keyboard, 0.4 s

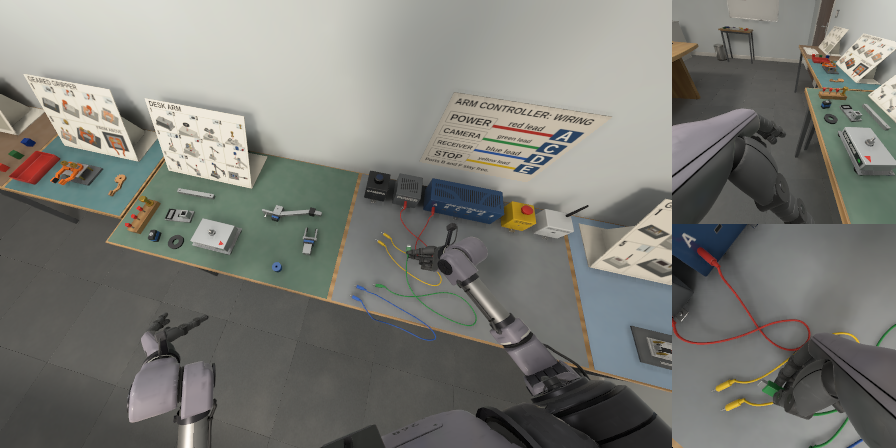R 275 790 250, -79 56 24, 57 82 -2, 2, tips 14 38 124, 21 56 126, 5 55 125, -12 43 55, -28 41 50. L -416 663 22, 10 79 60, 99 -15 2, 96, tips 15 12 123, 26 -105 124, 5 -106 125, -16 -106 122, -40 -102 103. Base. Head -18 65. Camera 1656, 0 91 42, 100 0 0

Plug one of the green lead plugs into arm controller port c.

R> x2 B 69 -87 -8.1
